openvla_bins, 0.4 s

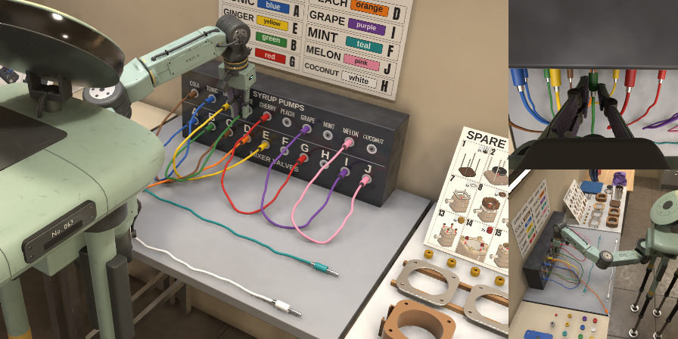R -36 -162 1680, 7 74 67, 85 31 -42, 15. Base. Camera 923, 4 -85 -52

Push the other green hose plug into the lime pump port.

131 125 133 128 128 128 0 128 128 128
